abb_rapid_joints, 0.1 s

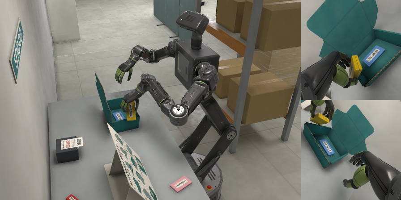R joints 24 55 -15 137 52 -79 18, 425 -219 172, 23 -1 -97, 85 49 20, 62, tips 15 9 124, 21 86 126, 4 86 125, -13 86 122, -28 88 109. L joints 68 37 -70 122 44 -89 65, 462 83 140, 1 -1 -100, -98 18 -2, 46, tips 15 -15 125, 21 -76 125, 4 -74 125, -12 -74 121, -28 -71 109. Torso joints 458. Base. Camera 789 1529 1119, -25 -81 -53, -95 30 -1
T_ROB_R: MoveAbsJ [24.4,54.9,-14.8,136.5,51.7,-78.5,18.1], vmax, fine, tool0;
T_ROB_R: g_MoveTo 62.0;
T_ROB_R: Set_thumb [15.2,8.6,124.5];
T_ROB_R: Set_index [21.0,85.7,125.6];
T_ROB_R: Set_middle [3.9,85.5,125.3];
T_ROB_R: Set_ring [-12.6,85.7,121.8];
T_ROB_R: Set_little [-28.0,88.1,109.2];
T_ROB_L: MoveAbsJ [68.2,37.3,-69.7,121.6,43.6,-88.7,65.2], vmax, fine, tool0;
T_ROB_L: g_MoveTo 45.5;
T_ROB_L: Set_thumb [14.9,-14.7,124.6];
T_ROB_L: Set_index [21.3,-76.2,125.4];
T_ROB_L: Set_middle [3.6,-74.2,124.9];
T_ROB_L: Set_ring [-12.5,-73.6,121.0];
T_ROB_L: Set_little [-27.6,-71.3,109.3];
Set_torso [458.1];
Set_base [0.0,0.0,0.0];

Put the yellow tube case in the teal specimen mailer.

T_ROB_R: MoveAbsJ [24.0,55.0,-14.7,136.5,51.6,-78.2,18.1], vmax, fine, tool0;
T_ROB_R: Set_thumb [15.2,8.5,124.5];
T_ROB_R: Set_index [20.9,85.6,125.7];
T_ROB_R: Set_middle [3.9,85.7,125.3];
T_ROB_R: Set_little [-27.9,88.1,109.2];
T_ROB_L: MoveAbsJ [69.0,25.5,-72.5,113.5,37.9,-94.2,72.8], vmax, fine, tool0;
T_ROB_L: g_MoveTo 30.4;
T_ROB_L: Set_thumb [16.0,-31.3,122.4];
T_ROB_L: Set_index [20.5,-64.2,123.4];
T_ROB_L: Set_middle [3.9,-70.2,124.1];
T_ROB_L: Set_ring [-12.5,-73.8,120.9];
T_ROB_L: Set_little [-27.6,-71.1,109.3];
Set_torso [459.5];
Set_base [-0.1,-0.2,0.0];
